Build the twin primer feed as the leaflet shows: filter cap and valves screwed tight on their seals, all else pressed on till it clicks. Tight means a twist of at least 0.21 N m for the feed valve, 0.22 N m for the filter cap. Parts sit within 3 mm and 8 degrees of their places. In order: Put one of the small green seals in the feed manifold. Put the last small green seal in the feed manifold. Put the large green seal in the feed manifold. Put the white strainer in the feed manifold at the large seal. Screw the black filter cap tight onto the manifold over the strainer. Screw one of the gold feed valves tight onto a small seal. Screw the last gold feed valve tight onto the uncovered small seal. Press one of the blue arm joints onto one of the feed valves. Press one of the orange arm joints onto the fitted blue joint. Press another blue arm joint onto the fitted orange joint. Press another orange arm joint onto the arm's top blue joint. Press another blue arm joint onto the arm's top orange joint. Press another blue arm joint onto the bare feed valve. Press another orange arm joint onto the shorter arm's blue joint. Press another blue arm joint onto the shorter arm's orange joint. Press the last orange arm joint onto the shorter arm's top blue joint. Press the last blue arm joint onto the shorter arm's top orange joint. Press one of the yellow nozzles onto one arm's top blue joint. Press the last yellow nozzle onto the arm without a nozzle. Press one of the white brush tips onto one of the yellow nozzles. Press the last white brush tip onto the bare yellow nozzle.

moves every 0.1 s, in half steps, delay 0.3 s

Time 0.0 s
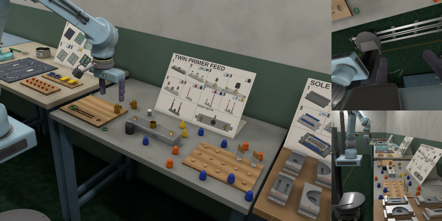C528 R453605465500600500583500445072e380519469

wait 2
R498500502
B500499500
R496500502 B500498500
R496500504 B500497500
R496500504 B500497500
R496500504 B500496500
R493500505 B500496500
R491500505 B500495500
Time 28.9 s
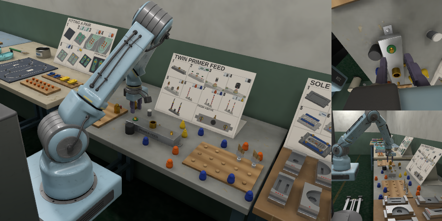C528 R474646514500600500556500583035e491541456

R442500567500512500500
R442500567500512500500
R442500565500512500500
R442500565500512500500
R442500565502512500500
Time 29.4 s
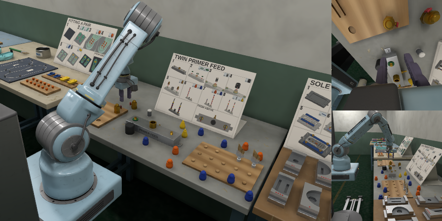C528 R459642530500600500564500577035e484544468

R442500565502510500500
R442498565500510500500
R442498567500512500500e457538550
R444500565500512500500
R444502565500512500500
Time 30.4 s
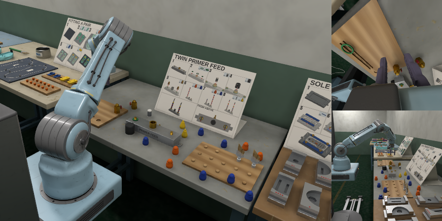C528 R426642567500600500580500561035e455564498

R449518558
R457538550
R475552530502502500500
R489556511
R500546502
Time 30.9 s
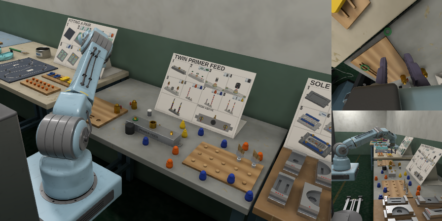C528 R412643582500600499584501554035e438578506

R500536502
R500518500
hold
hold
hold
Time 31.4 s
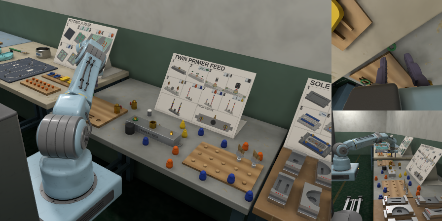C528 R409656586500600500585500553035e433590510

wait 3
R500502500
R500506502
R500510502
R500512502
R500510502
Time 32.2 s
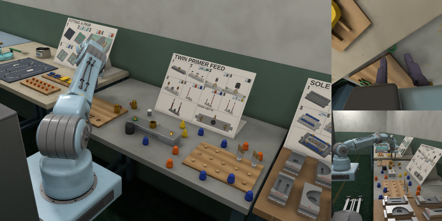C528 R409656586500600500585500553035e433590510

R498510500
R498510500
R500512500
R500512500
R500512500
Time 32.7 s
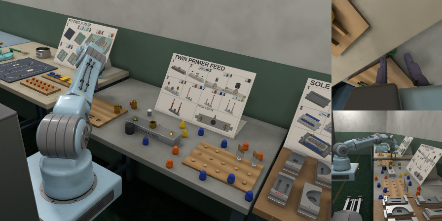C528 R409660587500600500585500553035e433592510

R500512500
R500512500
R500510500
R500510500
R500510500
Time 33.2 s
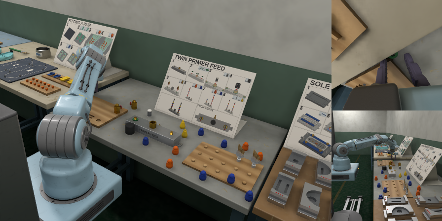C528 R409663587500600500585500553035e433594511

R500510500
R500510500
hold
R500504500
hold
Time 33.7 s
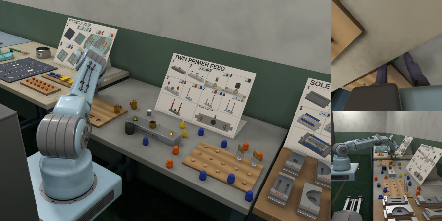C528 R409665587500600500585500553035e433595511

R500504500
R500504500
R500504500
R502504500
R500504500
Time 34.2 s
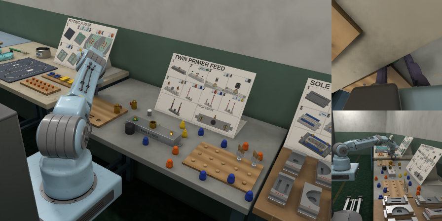C528 R409666587500600500585500553035e432596511

R500504500
R500506500e504508502
R500500500
hold
hold
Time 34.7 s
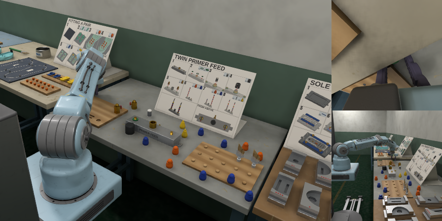C528 R409667587500600500585500553035e433597511

hold
hold
hold
R500500500500500500493
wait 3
R500500500500500500492
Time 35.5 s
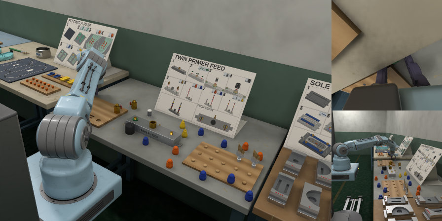C528 R409667587500600500585500553032e433597511

hold
hold
hold
R500500500500500500494
hold
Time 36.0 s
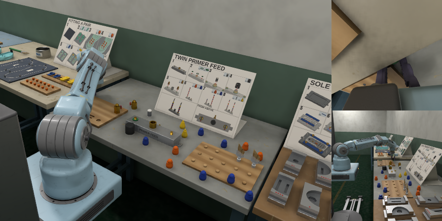C528 R409667587500600500585500553025e433597511

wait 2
R500498500
R500494500
R500492500
R500490500
R500490500
R500488500
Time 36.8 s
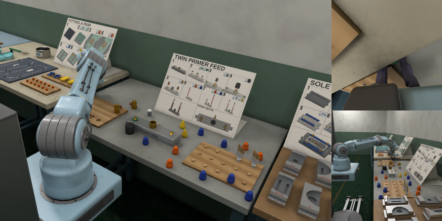C528 R409666587500600500585500553025e433597511

R500488502
R500486502
R500480500
R500468500
R500454500
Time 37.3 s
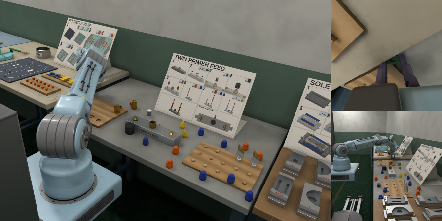C528 R409663587500600500585500553025e433595511

R500442498
R507428493
R515424485
R533446471
R546476454
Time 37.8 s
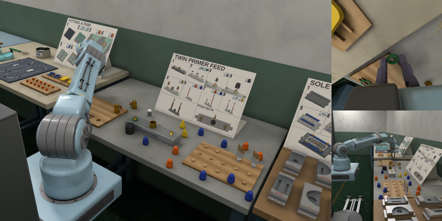C528 R409653587500600500585500553025e432589510

R557494445
R561498441
R566500438
R566500438
R566500438
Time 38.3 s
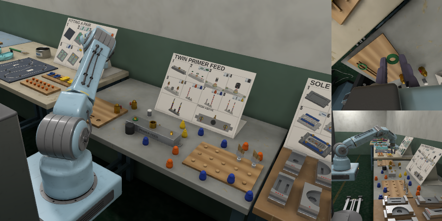C528 R418642578500600501585500553025e445571503

R564500439
R566498438
R566498436e552464452
R566500436
R566502436
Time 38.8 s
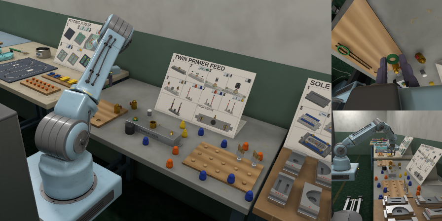C528 R438642559500600500585500553025e465554489

R564500437
R564500439
R566500440
R566500438e539478447
R566500438
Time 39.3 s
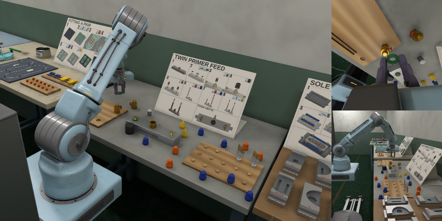C528 R454642544500600501585500553025e475547478

R566500440
R564500439
R564498437
R564500437
R562500439e527488446
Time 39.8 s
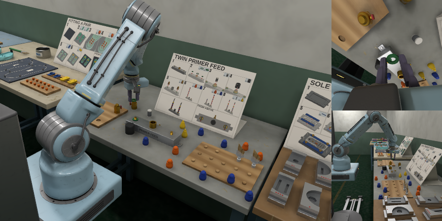C528 R472642527500600500585500553025e484541464

R564500437
R566500436
R564500437
R564500437
R566500438
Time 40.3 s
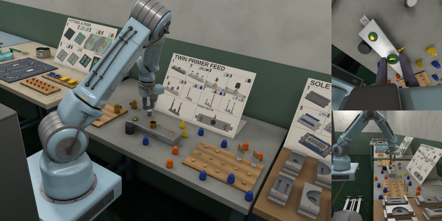C528 R490642510500600500585500553025e491537449

R566500436
R555510447e524506458
R540524461
R526534476
R511532491
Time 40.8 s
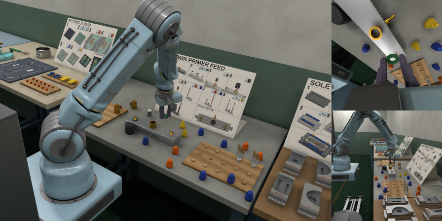C528 R508642493500600500585500553025e496535435

R502522498
R500510500
hold
hold
hold
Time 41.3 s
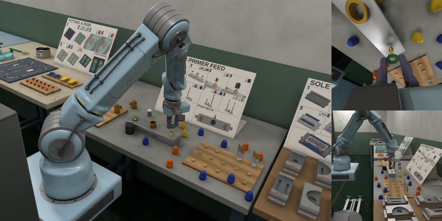C528 R514649487499600500585500553025e502539432

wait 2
R500502502
R500506502
R498508500
R498510500
R500510500
R500510500
